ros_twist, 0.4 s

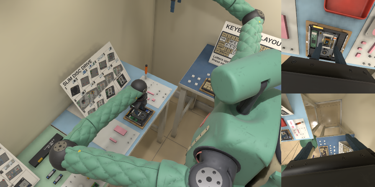R 543 -718 1225, 0 0 -100, 0 -100 0, 110. L 523 -172 842, 0 0 -100, -12 -99 0, 38. Camera 174 535 1978, 27 -57 -78, -90 -44 0

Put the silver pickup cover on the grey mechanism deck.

right_twist: {linear: {x: -0.001, y: 0.000, z: 0.001}, angular: {x: 0.00, y: 0.00, z: 0.00}}
right_gripper: {position: 0.110}
left_twist: {linear: {x: 0.006, y: -0.043, z: 0.013}, angular: {x: 0.00, y: 0.00, z: 0.00}}
left_gripper: {position: 0.044}
